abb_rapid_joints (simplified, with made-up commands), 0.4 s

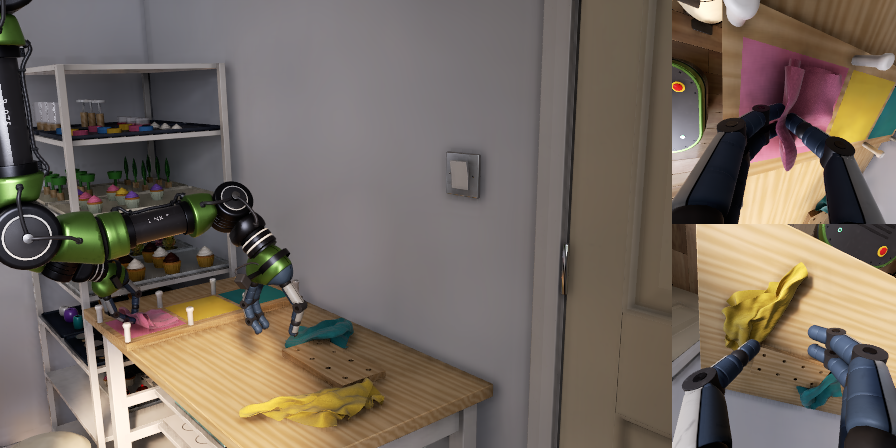R joints 4 -6 102 -36 -72 -113, 470 -307 942, 9 0 -100, -42 91 -3, 53, tips 0 -35 146, 12 34 147, -12 34 147. L joints -1 -26 89 -101 -10 -77, 391 252 828, 41 11 -91, 90 13 42, 0, tips 0 9 147, 12 -7 148, -12 -6 149. Torso joints 802. Base. Camera -134 -1303 1383, 59 78 -21, 80 -60 -3
T_ROB_R: MoveAbsJ [3.8,-6.4,101.9,-35.9,-72.5,-112.8], v10, fine, tool0;
T_ROB_R: g_MoveTo 52.5;
T_ROB_R: Set_thumb [0.0,-35.5,145.5];
T_ROB_R: Set_index [11.5,34.2,146.6];
T_ROB_R: Set_middle [-11.5,34.0,146.8];
T_ROB_L: MoveAbsJ [-0.5,-26.2,88.9,-101.1,-10.2,-76.6], v10, fine, tool0;
T_ROB_L: g_MoveTo 0.0;
T_ROB_L: Set_thumb [0.0,8.9,146.5];
T_ROB_L: Set_index [11.5,-6.8,147.8];
T_ROB_L: Set_middle [-11.5,-6.4,148.7];
Set_torso [802.0];
Set_base [0.0,0.0,0.0];

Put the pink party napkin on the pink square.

T_ROB_R: g_MoveTo 52.6;
T_ROB_R: Set_thumb [0.0,-35.3,144.9];
T_ROB_R: Set_index [11.5,35.1,146.9];
T_ROB_R: Set_middle [-11.5,34.7,146.8];
T_ROB_L: MoveAbsJ [-0.6,-26.7,88.2,-107.2,-10.5,-70.4], v80, fine, tool0;
T_ROB_L: g_MoveTo 0.1;
T_ROB_L: Set_thumb [0.0,-7.2,138.8];
T_ROB_L: Set_index [11.5,7.1,141.9];
T_ROB_L: Set_middle [-11.5,8.9,141.6];
